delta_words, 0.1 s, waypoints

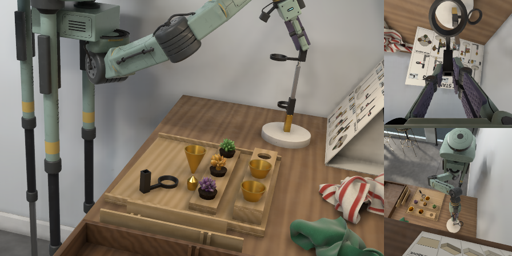R 361 296 1430, 53 84 1, -3 0 100, 18. Base. Camera 619, 3 39 92, 100 -9 0

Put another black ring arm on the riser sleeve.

R left 2 down 1 away 15 close 9 B500500500
